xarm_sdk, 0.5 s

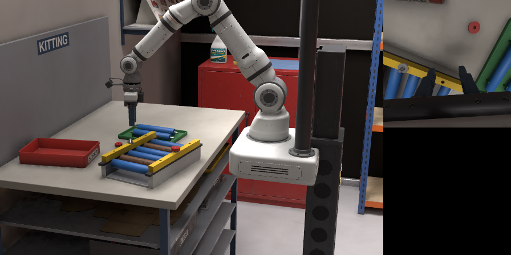R 581 38 134, 1 -1 -100, 27 -96 1, 43. Base. Camera -233 2004 780, 27 -91 -30, -96 -28 0
arm.set_servo_cartesian([581.3, 38.3, 134.4, 179.5, -0.7, 15.6])
arm.set_gripper_position(329)
base.move(0.0, 0.0, 0.0)

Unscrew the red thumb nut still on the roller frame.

arm.set_servo_cartesian([479.0, 106.2, 137.1, 180.3, -0.5, -47.3])
base.move(0.1, 0.0, 0.0)
